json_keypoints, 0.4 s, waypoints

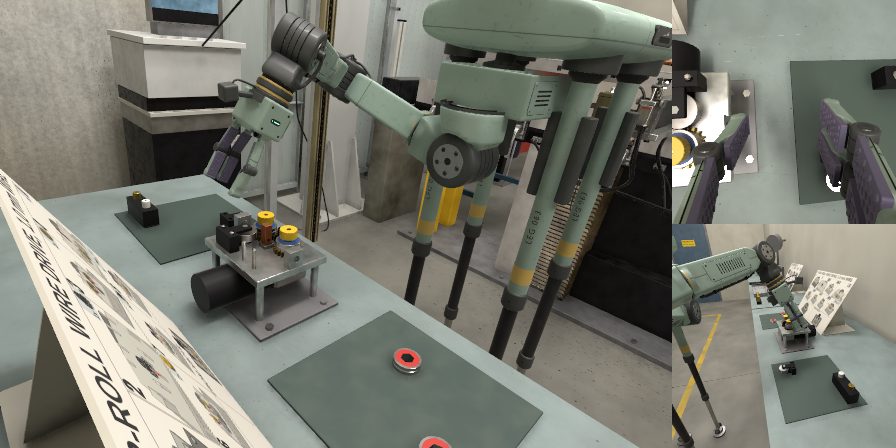R 670 -148 148, 46 -10 -88, 0 -99 11, 58. Base. Camera 958 459 390, -60 -68 -43, -77 63 9
{"arm": {"points": [615.2, -136.2, 254.2, 670.5, -109.4, 144.1, 670.1, -186.5, 152.4]}, "base": [0.0, 0.0, 0.000]}

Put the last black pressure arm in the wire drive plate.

{"arm": {"points": [570.1, -240.1, 177.7, 626.3, -202.3, 71.4, 625.0, -279.1, 71.3]}, "base": [-0.1, 0.1, 0.000]}
